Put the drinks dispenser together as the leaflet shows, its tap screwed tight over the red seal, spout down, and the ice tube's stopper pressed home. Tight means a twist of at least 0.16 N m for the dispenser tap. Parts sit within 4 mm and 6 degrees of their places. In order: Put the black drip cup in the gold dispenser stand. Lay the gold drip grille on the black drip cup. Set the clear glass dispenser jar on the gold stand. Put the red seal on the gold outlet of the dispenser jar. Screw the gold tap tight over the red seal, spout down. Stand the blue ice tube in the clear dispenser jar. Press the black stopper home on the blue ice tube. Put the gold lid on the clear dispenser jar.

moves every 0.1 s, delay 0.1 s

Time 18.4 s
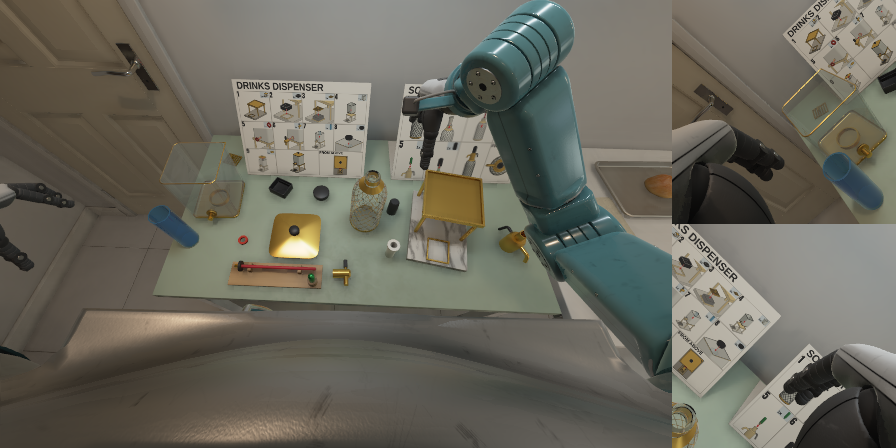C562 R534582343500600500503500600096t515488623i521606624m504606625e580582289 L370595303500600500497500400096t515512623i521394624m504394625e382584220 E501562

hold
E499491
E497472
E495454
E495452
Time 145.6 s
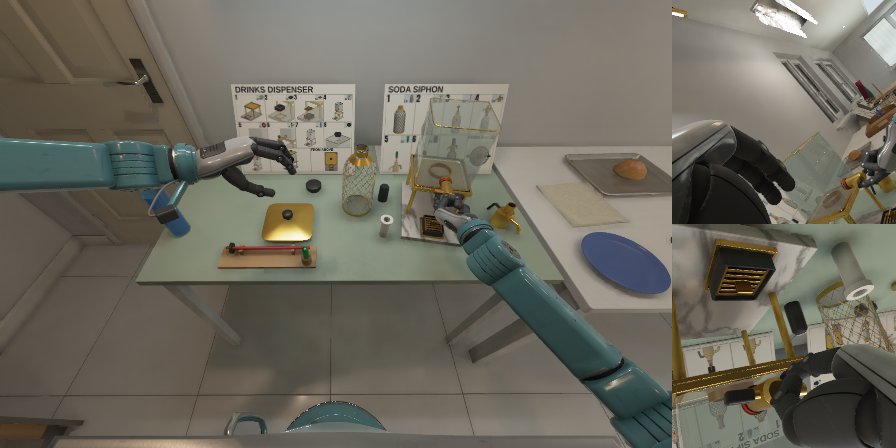C550 R571600366545480587431554548000t533578594i530609622m505540564e597596249 L468576347564575520432566468046t515484625i521422625m504423625e378525284 E500550

R529482495i499500500
R535500493i499498500
R529518495
R517531498i500498501
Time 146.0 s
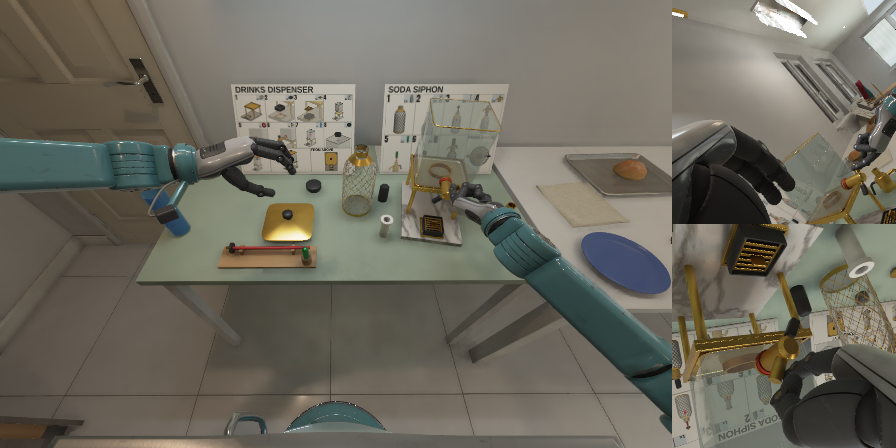C550 R581593364545481587431554548000t533578594i528611621m505540564e607589247 L468576347564575520432566468046t515484625i521422625m504423625e378525285 E500550

R503533500i500498501
R492526502
R487515503i501501500
R487508502
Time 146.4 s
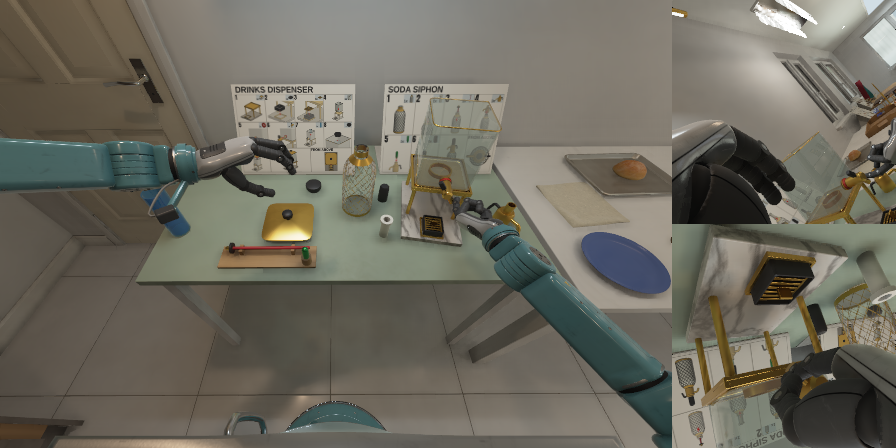C550 R584605364545480587431554548000t533578594i528607622m505540564e602594244 L468576347564575520432566468046t515484625i521422625m504423625e378525285 E500550

R491504501i501503499
R493502501
R495501501
Ri500507498
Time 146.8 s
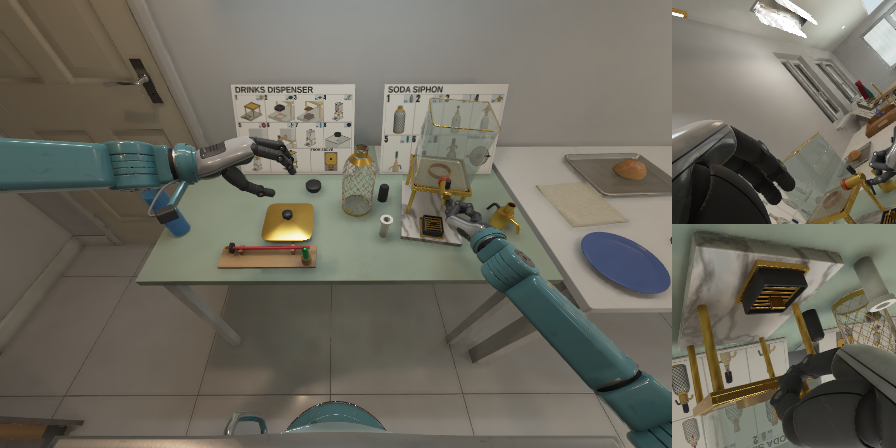C550 R580607365545480587431554548000t533578594i529604623m505540564e599597245 L468576347564575520432566468046t515484625i521422625m504423625e378525285 E500550

hold
Ri500508497
hold
Ri500509497
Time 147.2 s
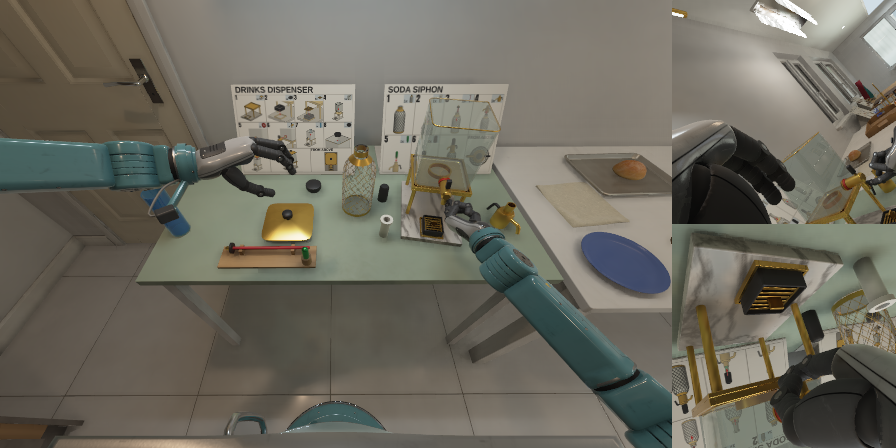C550 R580607365545480587431555548000t533578594i529604623m505540564e599597245 L468576347564575520432566468046t515484625i521422625m504423625e378525285 E500550

Ri500511496
hold
Ri499510496
Ri499511495
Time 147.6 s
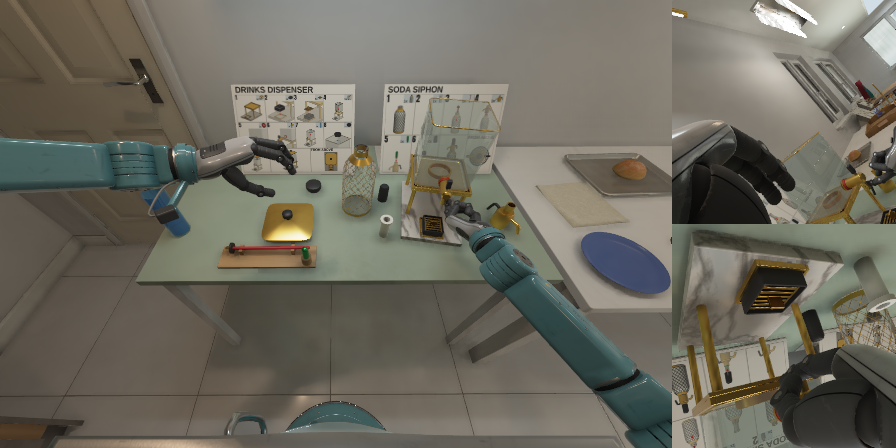C550 R580607365545480587431555548000t533578594i529606623m505540564e599597245 L468576347564575520432566468046t515484625i521422625m504423625e378525285 E500550

R498499500500499502500
R499497495i500512494
R498496486i500512495
R496497476
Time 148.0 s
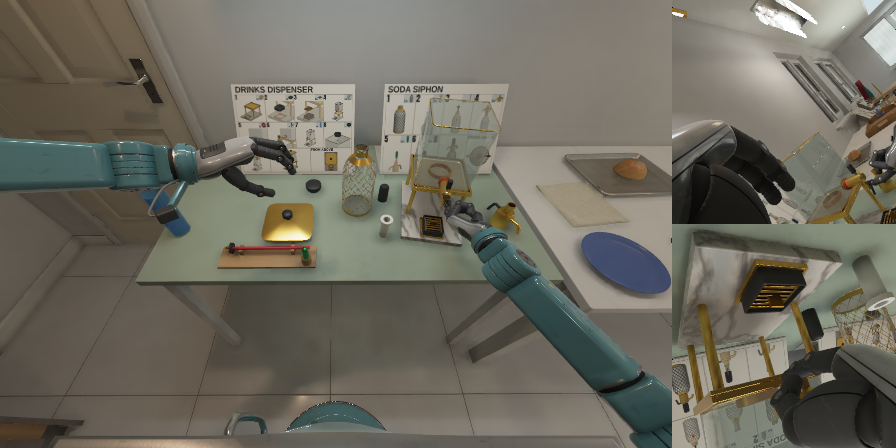C550 R580606363545481587431554548000t533578594i529611620m505540564e599596244 L468576346564575520432566468046t515484625i521422625m504423625e378525284 E500550

R494498470i499508496e499503471
R495499470i500495502e497504471
R496500475i500491504e498502476
R498500484e500500485
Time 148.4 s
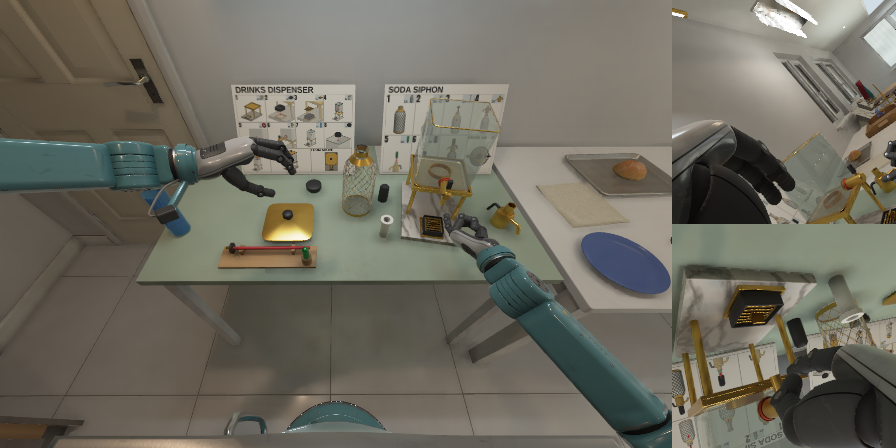C550 R578606351545481587430554547000t533578594i529616618m505540564e600597234 L468576347564575520432566468046t515484625i521422625m504423625e378525285 E500550

Ri500496502
R500500499
hold
hold
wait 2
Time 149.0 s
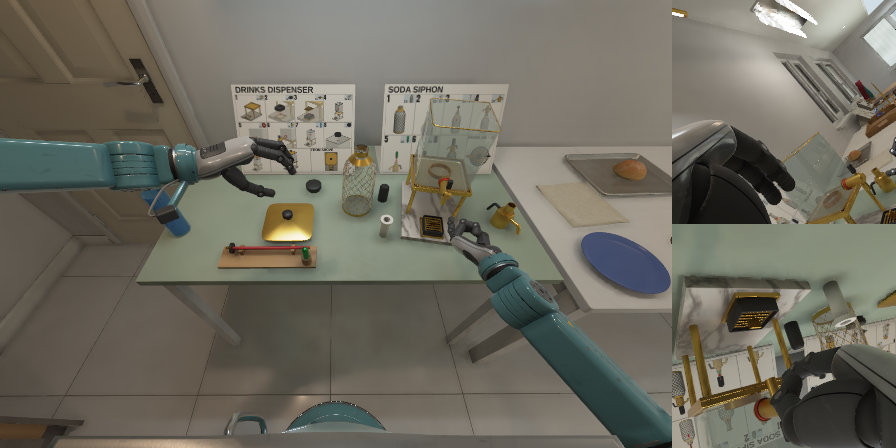C550 R577606348545481587430553547000t533578594i529610621m505540564e600597230 L468576347564575520432566468046t515484625i521422625m504423625e378525285 E500550

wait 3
R505499508500501499500
R510498517501501499500
R512497524
R511497527
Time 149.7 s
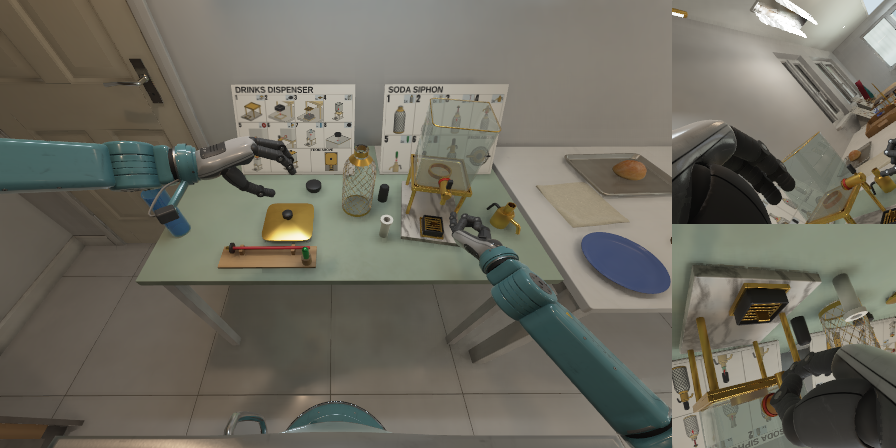C550 R580605353545480587431554549000t533578594i529610621m505540564e600597233 L468576347564575520432566468046t515484625i521422625m504423625e378525285 E500550

R508498525
R504500520
R499504514
R493507508
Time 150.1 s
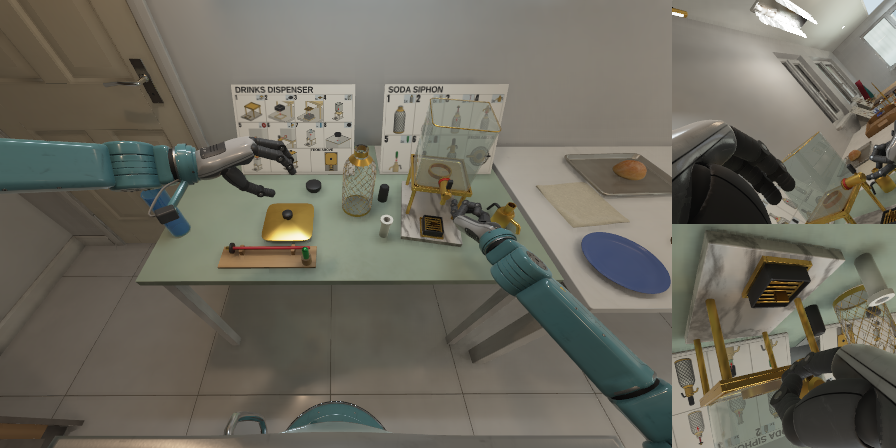C550 R583605363545480587431554549000t533578594i529610621m505540564e601595242 L468576347564575520432566468046t515484625i521422625m504423625e378525285 E500550

R490505504
R491504502
R491502501
R491502501
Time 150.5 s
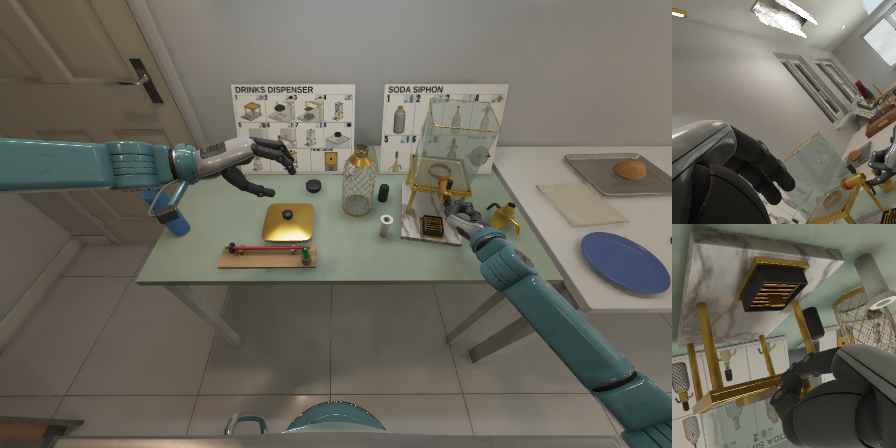C550 R580607365546480587431554549000t533578594i529607622m505540564e598597245 L468576347564575520432566468046t515484625i521422625m504423625e378525285 E500550

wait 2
Ri498507498
hold
Ri498509497
hold
Ri497510496
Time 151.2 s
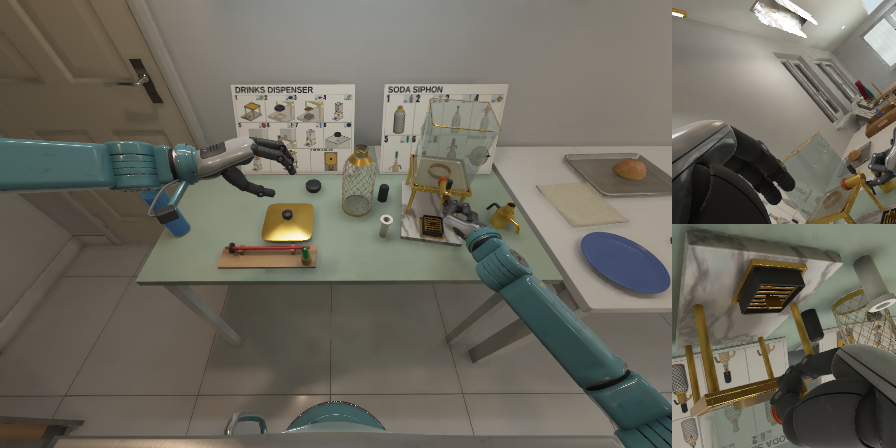C550 R579607365546480587432554549000t533578594i529603624m505540564e596598245 L468576347564575520432566468046t515484625i521422625m504423625e378525285 E500550

Ri497511496
Ri497512495
Ri498513495
Ri498514494
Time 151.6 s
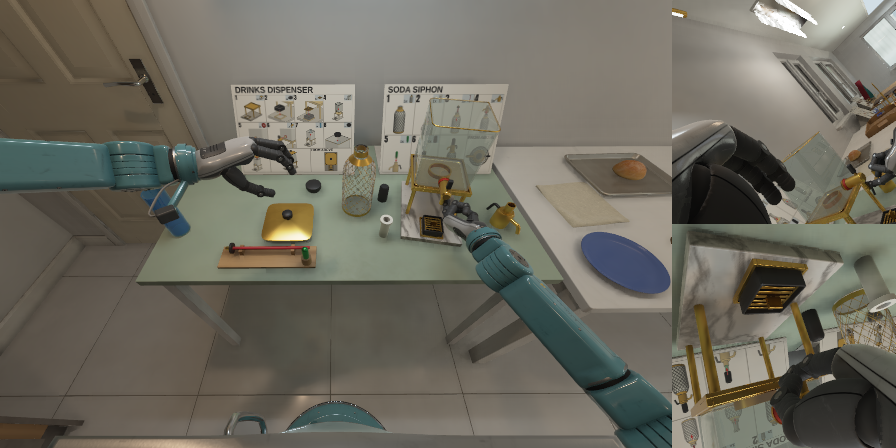C550 R579607365546480587432555549000t533578594i528605623m505540564e596598245 L468576347564575520432566468046t515484625i521422625m504423625e378525285 E500550

R495500500500499501500i498515494
Ri498514494
hold
Ri499514494
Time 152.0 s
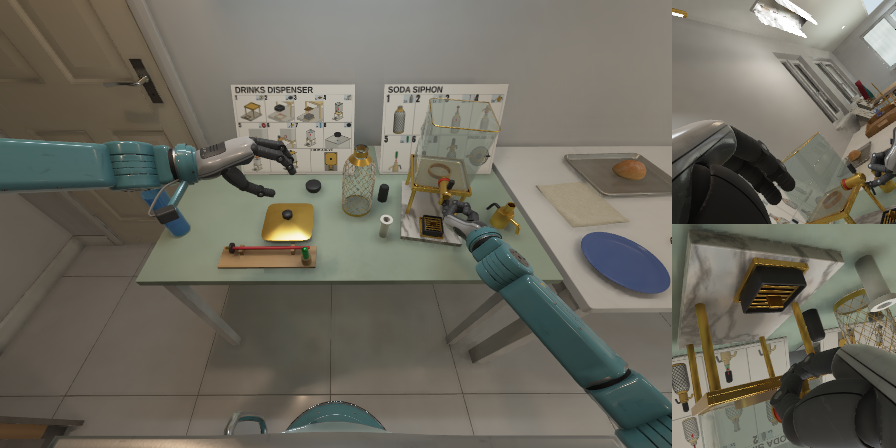C550 R579607365546480586432555549000t533578594i528608622m505540564e597598245 L468576347563575520432566468046t515484625i521422625m504423625e378525285 E500550

R496501500
R497500498500498503500i499514494
R497500494i499513494
R496500485
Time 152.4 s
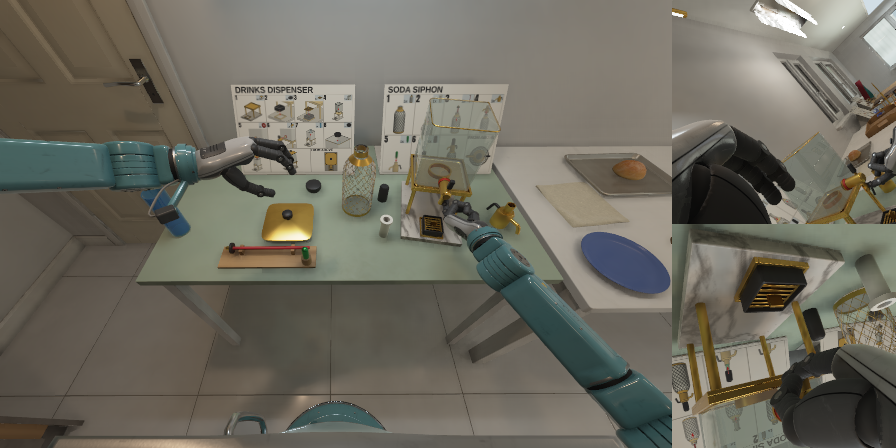C550 R579607365546480587432554549000t533578594i528610621m505540564e597598245 L468576347564575520432566468046t515484625i521422625m504423625e378525285 E500550

R494500474500498502500i499512494
R493500468
R495500469i500496502
R496500474i501489505
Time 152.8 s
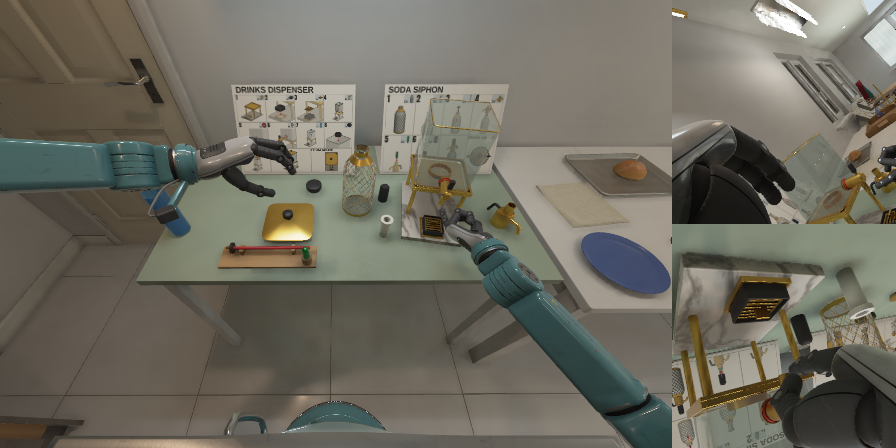C550 R578607356545480587430553548000t533578594i528622616m505540564e599598237 L468576347564575520432566468046t515484625i521422625m504423625e378525285 E500550

R497499482
R498500492500500500500i501494502
R500500498i500497501
hold
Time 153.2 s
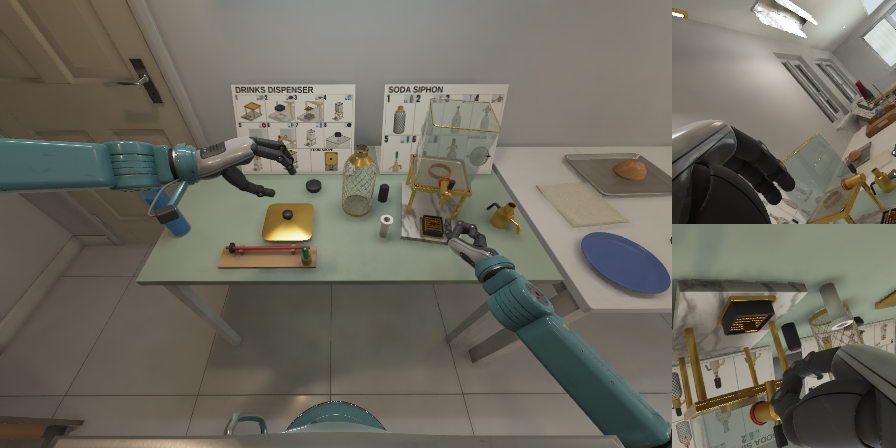C550 R576607348545481587430553547000t533578594i529611621m505540564e599598229 L468576347564575520432566468046t515484625i521422625m504423625e378525285 E500550

hold
R494499501
R487498502
R481496503
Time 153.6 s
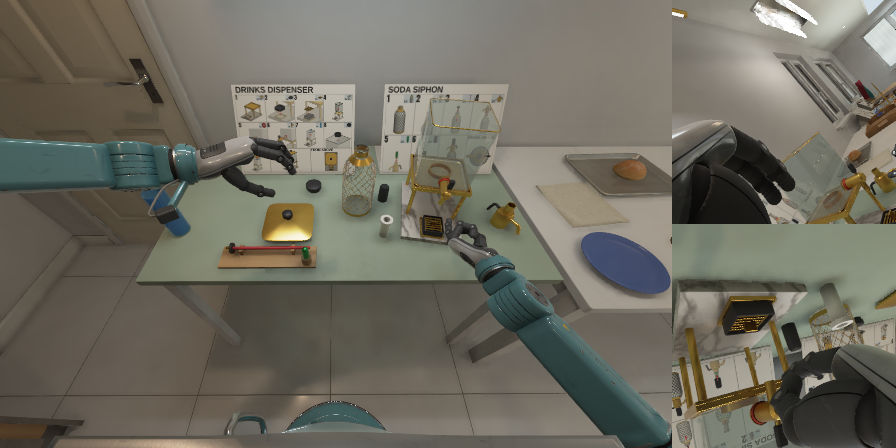C550 R575607348545481587430553548000t533578594i529610621m505540564e598598230 L468576347564575520432566468046t515484625i521422625m504423625e378525285 E500550

R478495504
R481495504
R487496503
R493498501
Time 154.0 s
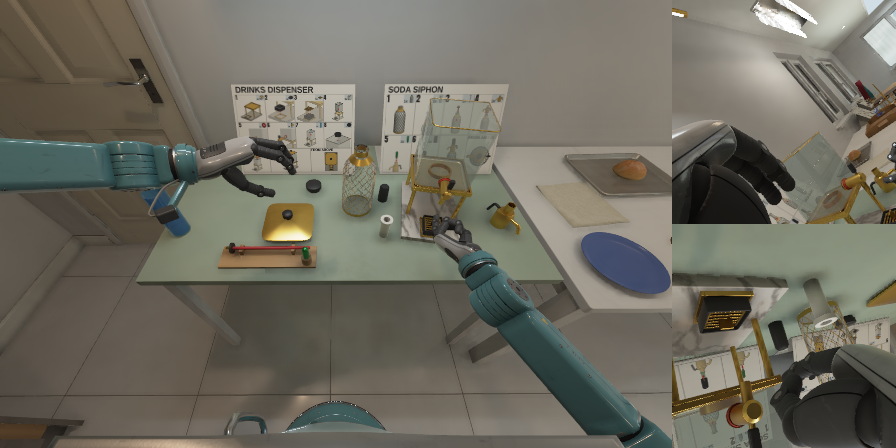C550 R567605350545481587430553548000t533578594i529610621m505540564e594601233 L468576347564575520432566468046t515484625i521422625m504423625e378525285 E500550

R498499500
hold
hold
L491500508497494500500t500501500m500499500e495505495
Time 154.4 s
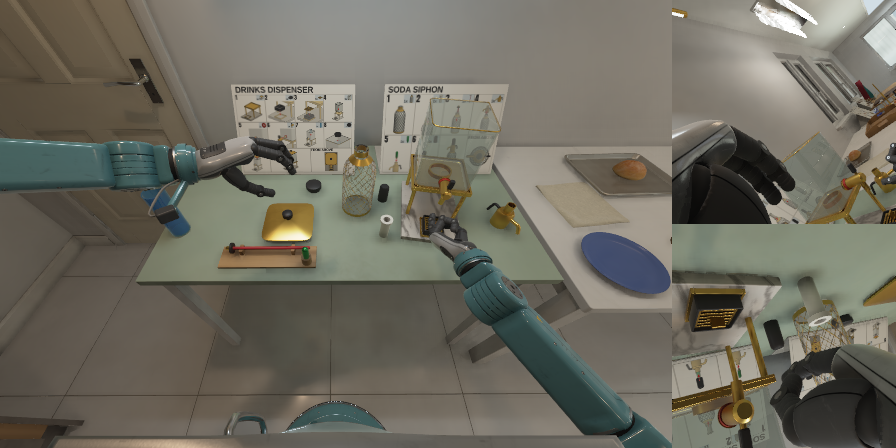C550 R565604350545481587430553548000t533578594i529610621m505540564e593601234 L468576347564575520432566468046t515484625i521422625m504423625e378525285 E500550

L480500517494487501500t500502500i500498500m500497500e491505490
L471500524492481501500
L466500528491477502500t500502500i500498500
L464502530490475502500t500503500i500497500m500498500
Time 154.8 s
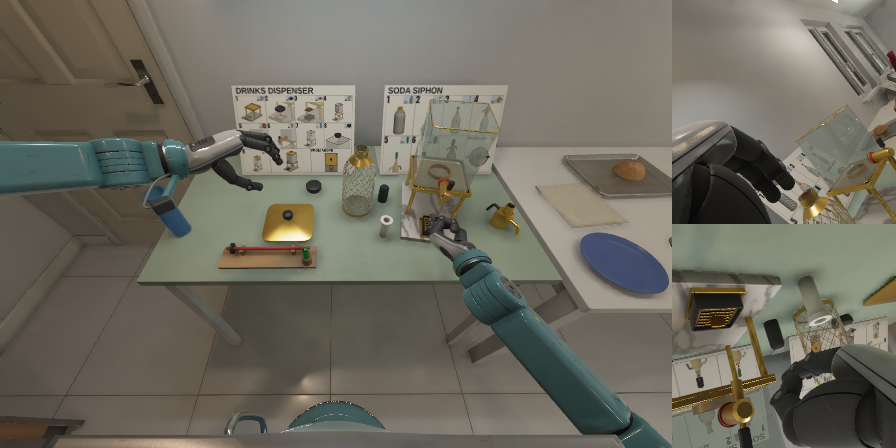C550 R565605350545481587430553548000t533578594i529610621m505540564e593601234 L459577355558578526440561448050t515486625i521421625m504420625e376527282 E500550

L464501531490475502500
L463500531489475502500t501503500i500497500m500497500
L463498531489474502500
L463499531490474502500t500503500i500497500m500496500
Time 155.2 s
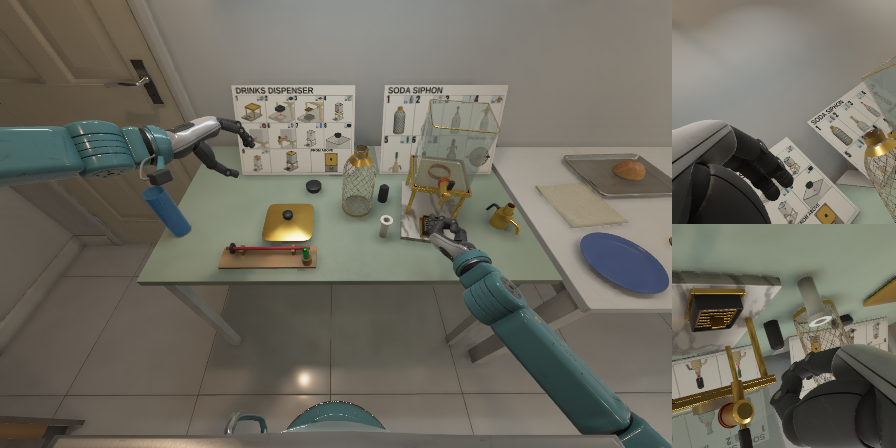C550 R565605350545481587430553548000t533578594i529610621m505540564e593601234 L443578369545584532463549421056t515489625i521417625m504418625e374526279 E500550

L463500529490475502500m500498500
L462502524490475502500t500504500i500497500m500497500
L462504518490475502500e503503504
L462506512490475503500t500503500i500497500m500497500e502505504
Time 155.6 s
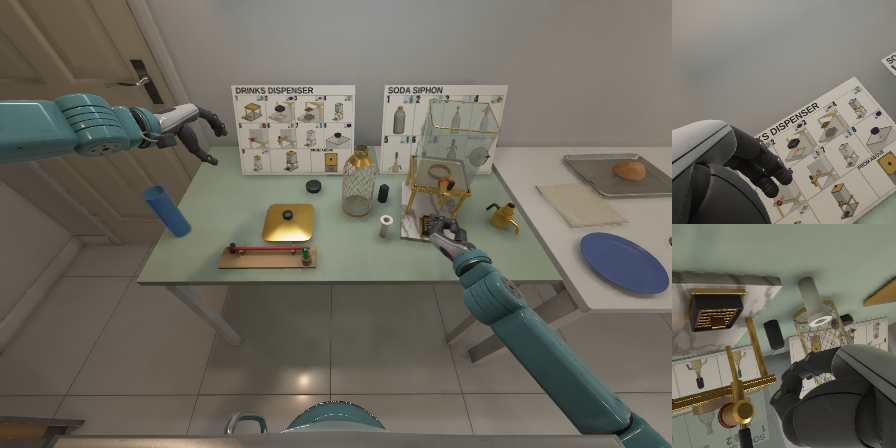C550 R565605350545481587430553548000t533578594i529610621m505540564e593601234 L426578380530590532495535406062t515492625i521414625m504414625e376523281 E500550

L461508508489475503500t500503500i500497500m500497500e504501505
L460510504490474502500e504498505
L459513499490474502500t500502500i500498500m500498500e505498505
L459516495489475502500e504501505
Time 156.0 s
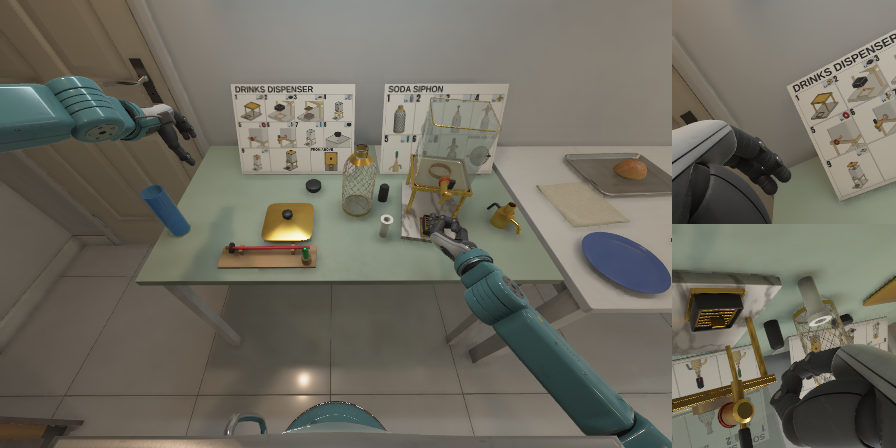C550 R565604350545481587430553548000t533578594i529610621m505540564e594601234 L409582382516595526531520407068t515495625i521411625m504411625e377523283 E500550

L459518492489475502500t500502500i500498500m500498500e503508505
L459519489489475503500
L459518488489475503500t500502500i500498500m500498500
L459519488490475502500
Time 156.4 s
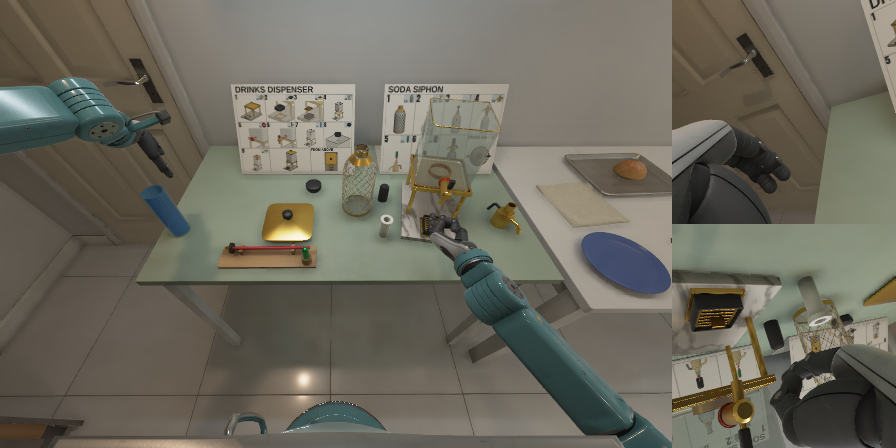C550 R565604350545481587430553548000t533578594i529610621m505540564e594601234 L390590378506599514563507422072t515497625i521409625m504409625e378526285 E500550

L461520490490476502500t500502500
L468517492491481502500
L478511494494486502500
L488506497497492501500
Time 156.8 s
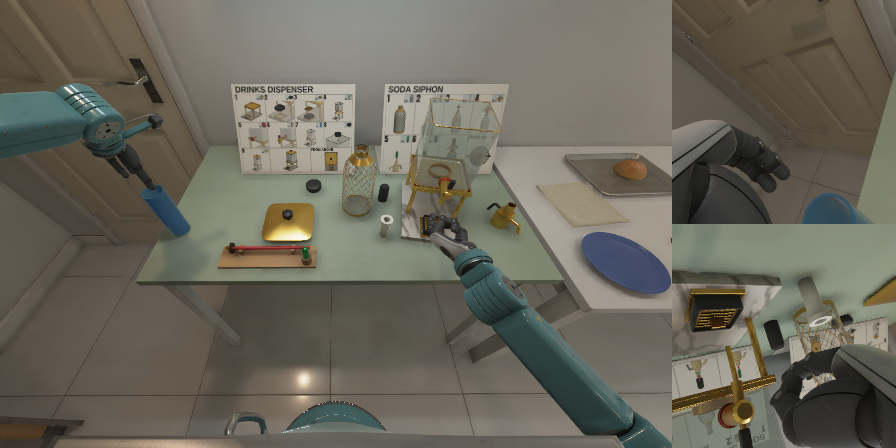C550 R565604350545481587430553548000t533578594i529610621m505540564e594601234 L375597374501600502584500445075t515499625i521408625m504408625e382529289 E500550

L496502499
hold
hold
L502507504
L504514507
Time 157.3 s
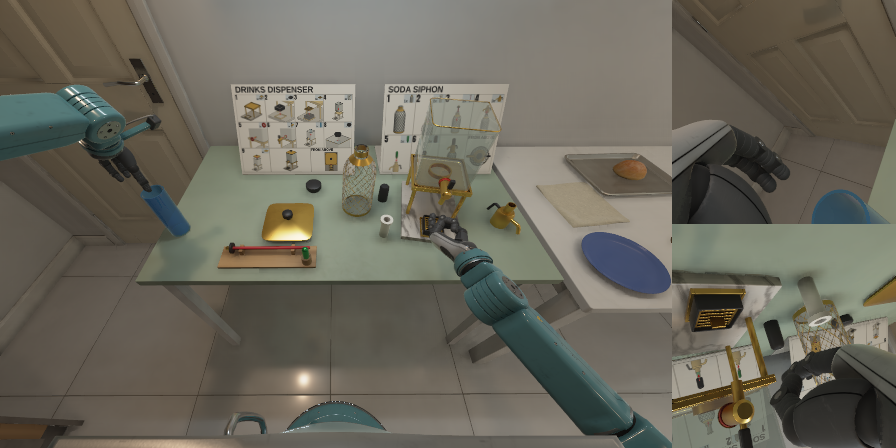C550 R565604350545481587430553548000t533578594i529610621m505540564e594601234 L373598373500600500586500449075t515499625i521408625m504408625e383530290 E500550

L506520509e513508512
L506521509500500501500
L504521506
L502519502
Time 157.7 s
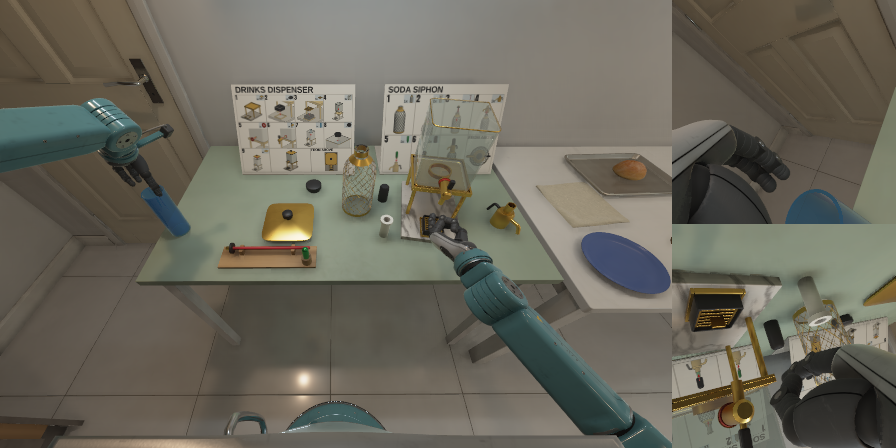C550 R565604350545481587430553548000t533578594i529610621m505540564e594601234 L375606377500600500586500449075t515499625i521408625m504408625e388534295 E500550

L501514501
L500509500
L500505499
hold
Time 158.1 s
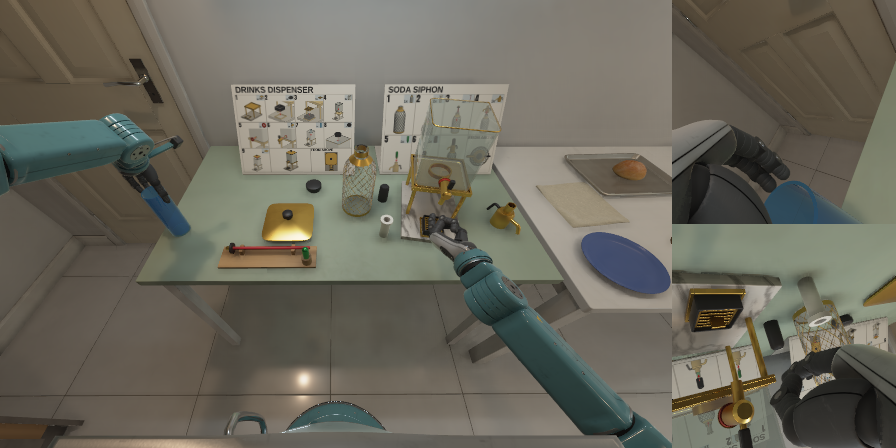C550 R565604350545481587430553548000t533578594i529610621m505540564e594601234 L376612377499600500586500449075t515499625i521408625m504408625e390538296 E500550

hold
hold
L500501500
L500502500500500499500t500499500i500503500m501503500
Lt500497500i500505500m501505500
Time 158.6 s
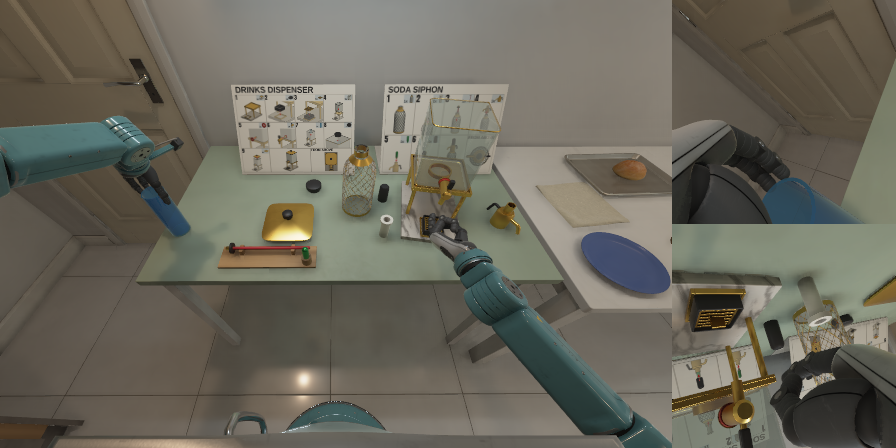C550 R565604350545481587430553548000t533578594i529610621m505540564e594601234 L376613377499600500586500449075t515499625i521408625m504408625e390538296 E500550

Li500505500m500505500
L500500500t500497500i500505500m500505500
Lt500497500i500505500m500505500
Lt500497500i500505500m500505500
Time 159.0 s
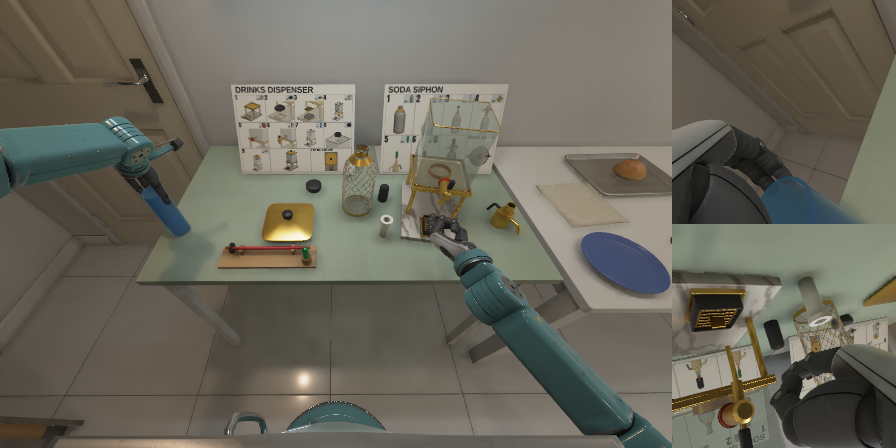C550 R565604350545481587430553548000t533578594i529610621m505540564e594601234 L376613377500600500586500449067t515496625i521414625m504414625e390538296 E500550

Lt500497500i500505500m500505500
Lt500497500i500505500m500505500
Lt500497500i500505500m500505500
Lt500496500i500505500m500505500
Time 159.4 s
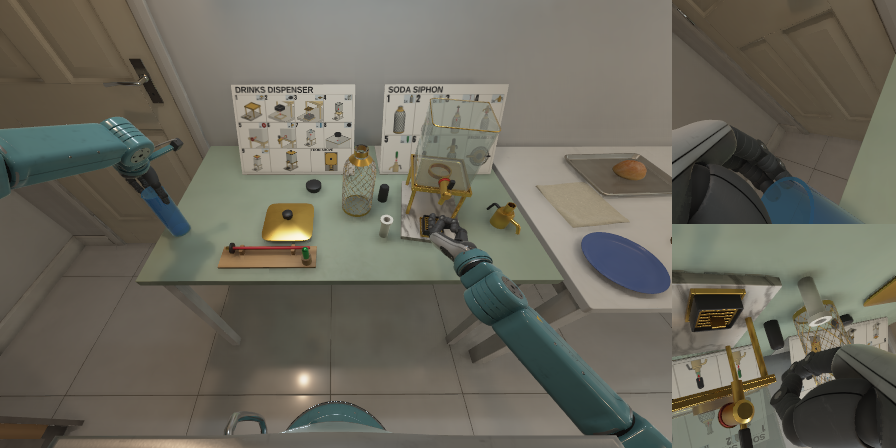C550 R565604350545481587430553548000t533578594i529610621m505540564e594601234 L376613377500600500586500449057t515493625i521420625m504420625e390538296 E500550

Lt500496500i500505500m500505500
Lt500501500i500501500m500501500
Lt500493499i500504499m500501499
Lt501485499i499508499m500503499
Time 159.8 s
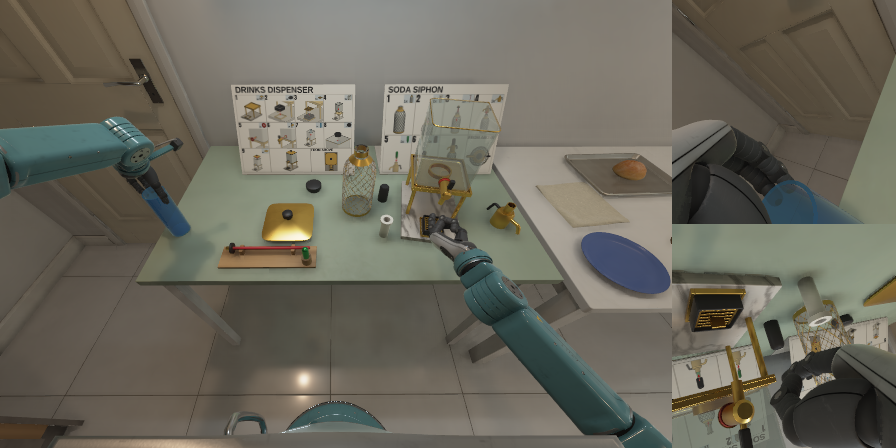C550 R565604350545481587430553548000t533578594i529610621m505540564e594601234 L376613377500600500586500449052t515492625i521424625m504424625e390538296 E500550

Lt501479498i499512498m500506499
L500498500
L500495500t501479497i500515497m500509498
L500489500
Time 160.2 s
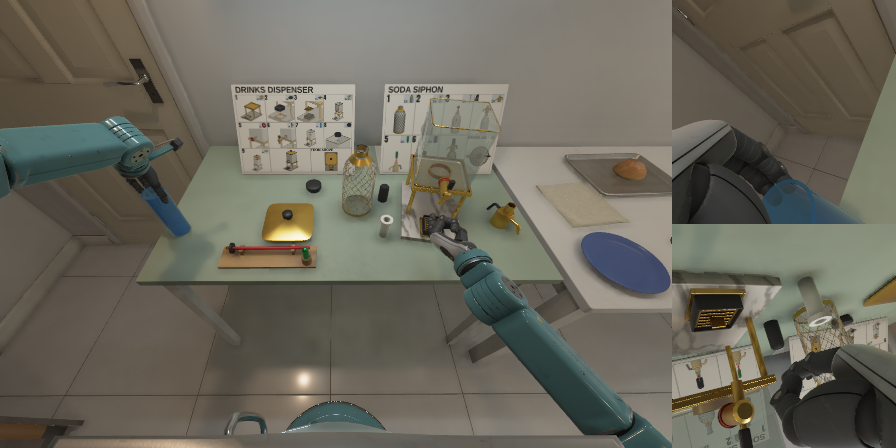C550 R565604350545481587430553548000t533578594i529610621m505540564e594601234 L376613377500600500586500449049t515489625i521425625m504425625e390538296 E500550

L500484500
L500478500
L500475500
L500479500
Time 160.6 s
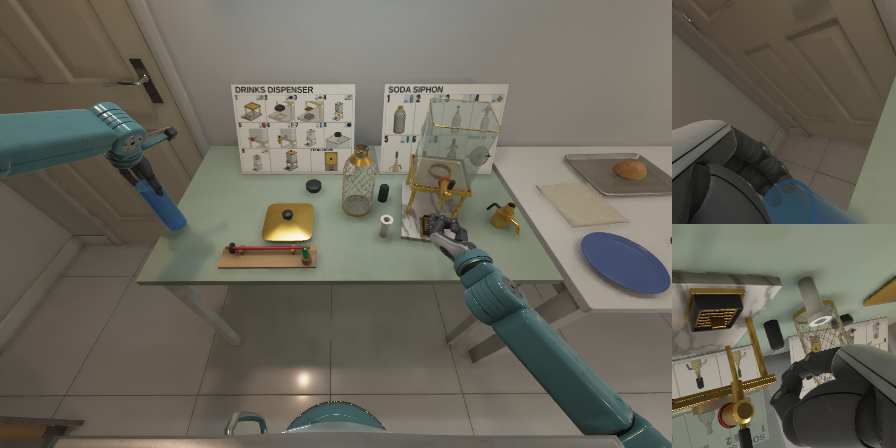C550 R565604350545481587430553548000t533578594i529610621m505540564e594601234 L376605377500600500586500449048t515489625i522425625m504425625e389535295 E500550

L500485500
L500492500
hold
hold
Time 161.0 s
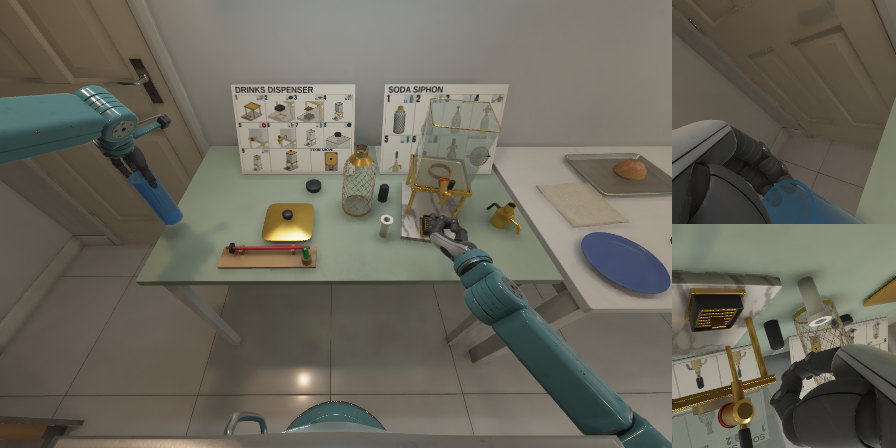C550 R565604350545481587430553548000t533578594i529610621m505540564e594601234 L376600377500600500586500449048t515489625i522425625m504425625e387532294 E500550

hold
Re504498502
Re513492507
Re520486512
Re521483515
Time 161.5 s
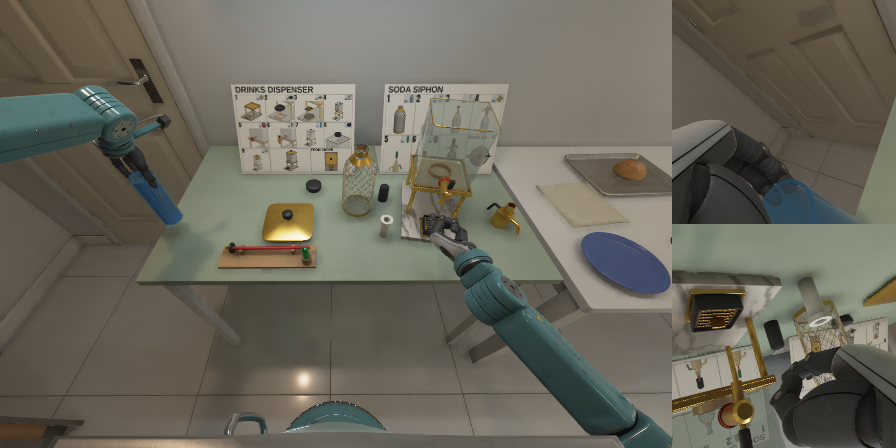C550 R565604350545481587430553548000t533578594i529610621m505540564e596600235 L376600377500600500586500449048t515489625i522425625m504425625e387532294 E500550

Re520482516
R500498494503500500500e514488504
R500493483510500500500e502500483
R500487473517500500500
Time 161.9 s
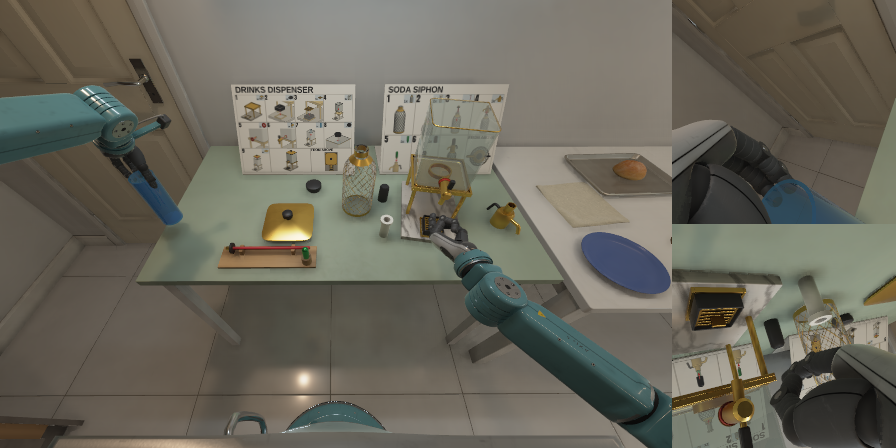C550 R565604349545479587430552549000t533578594i529610621m505540564e604593240 L375600377500600500586500449048t515489625i522425625m504425625e387532294 E500550

R501483466522500500500e487511457
R500483465523500500500e493503465 Le501496500
R499486471519500500500e496500477
R499489479515500499500e498499487
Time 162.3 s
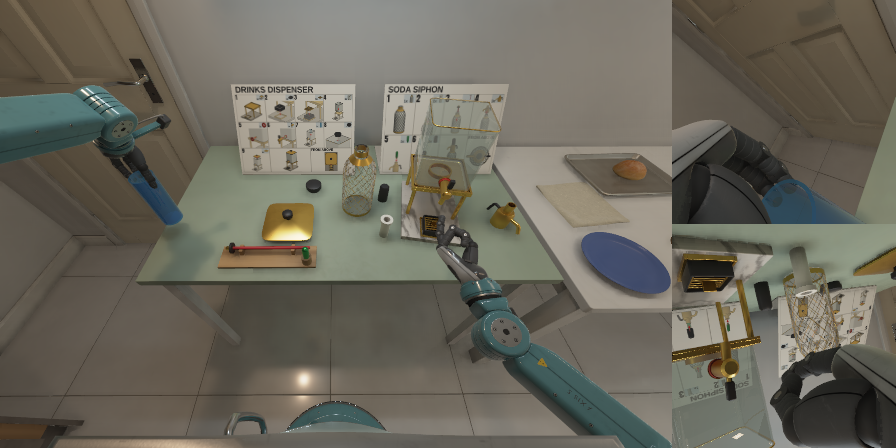C550 R566597336545456578430536561000t533578594i529610621m505540564e601596225 L376600377500600500586499449048t515489625i522425625m504425625e388531294 E500550

R499494489
R499498497503500500500 L500499500
R500500500
hold
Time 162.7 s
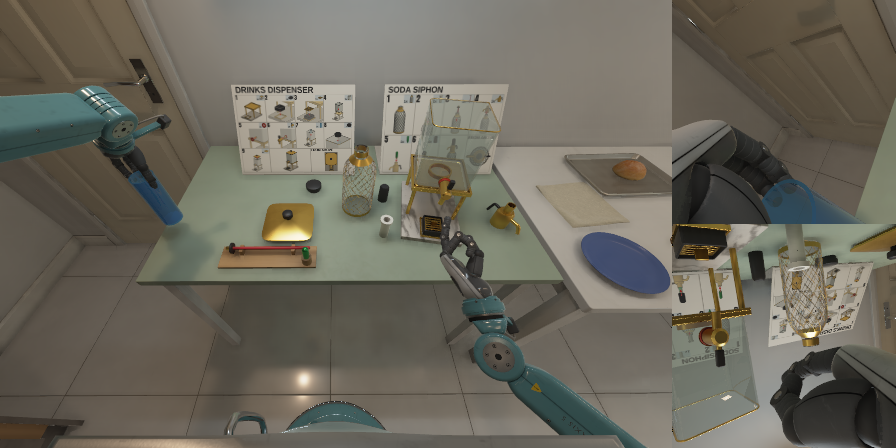C550 R565593330544446571430528565000t533578594i529610621m505540564e600596222 L376600377500600500586500449048t515489625i522425625m504425625e388531294 E500550

B501499500
B504493500
B510485500
B516476500
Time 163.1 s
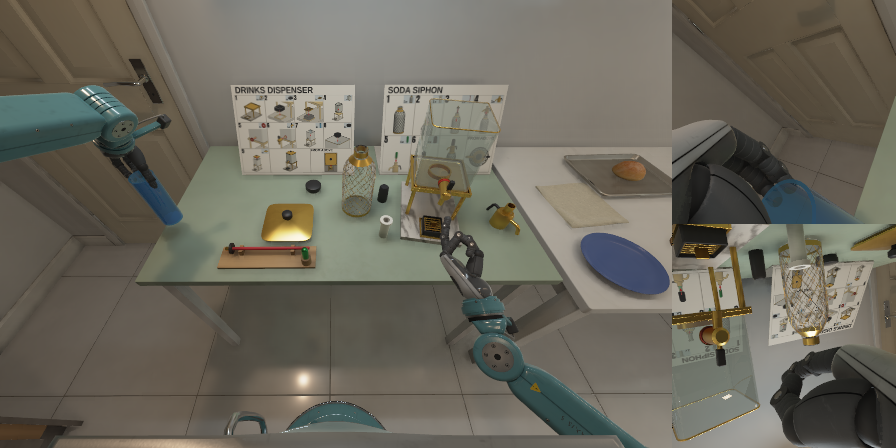C550 R565593330544445571430528565000t533578594i529610621m505540564e601596222 L376600377501600500586499449048t515489625i522425625m504425625e388531295 E500550

B521467500
B525460500
B529454500
B532450501
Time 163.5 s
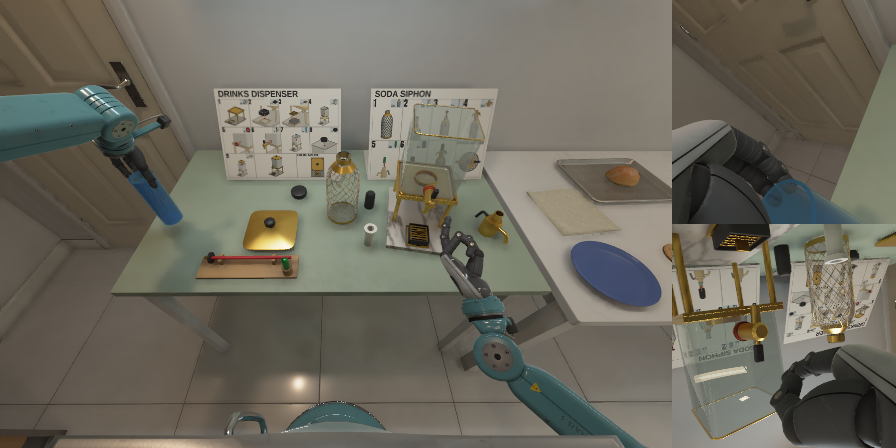C550 R565593330544445571430528565000t533578594i529610621m505540564e600596222 L376600377500600500586500449048t515489625i522425625m504425625e388531294 E500550

B534447501
B535446500
B534447500
B532449500
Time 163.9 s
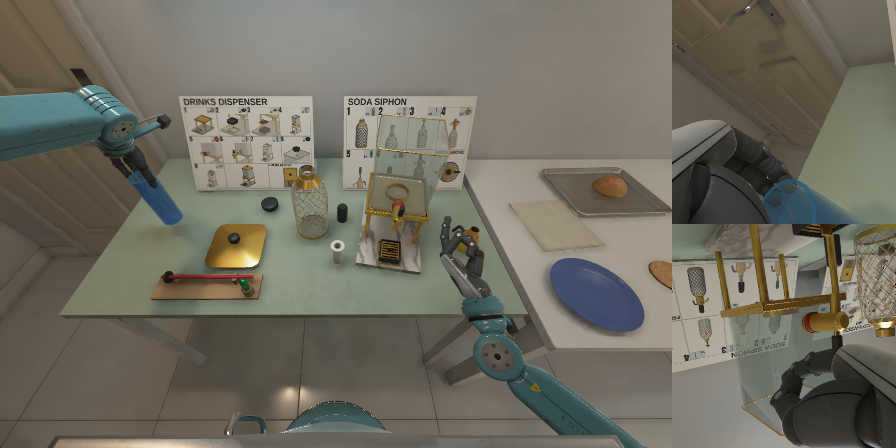C550 R565593330544445571430528565000t533578594i529610621m505540564e600596222 L376600377500600500586500449048t515489625i522425625m504425625e388531294 E500550

B530452500
B527457500
B523464500
B518472500
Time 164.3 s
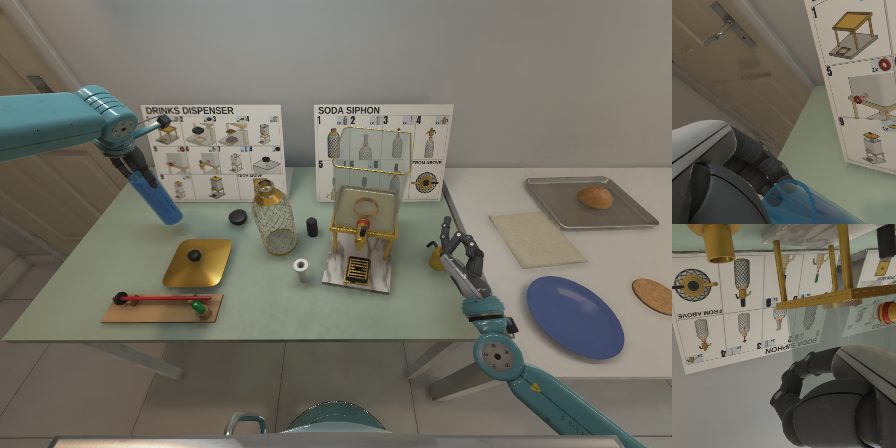C550 R565593330544446571430528565000t533578594i529610621m505540564e600596222 L375600377500600500586500449048t515489625i522425625m504425625e387531294 E500550

B513481501
R499499499 B507490501
hold
hold
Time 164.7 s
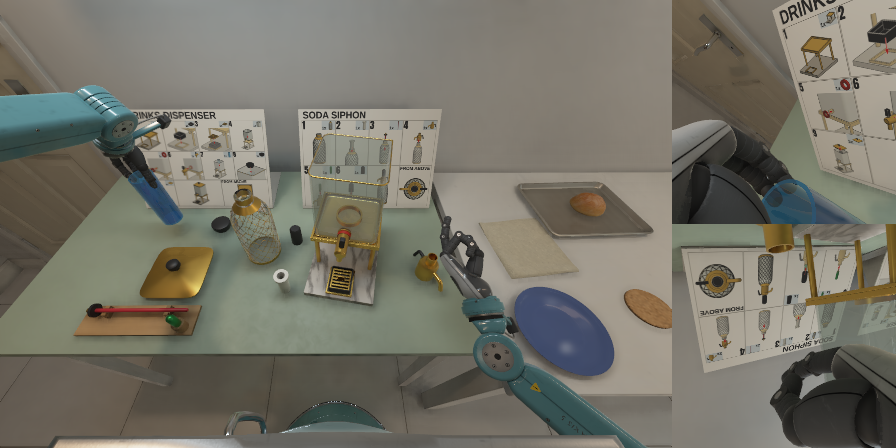C550 R565594330544446571430528565000t533578594i529610621m505540564e600596222 L375600377500600500586500449048t515489625i522425625m504425625e387531294 E500550

hold
hold
hold
hold
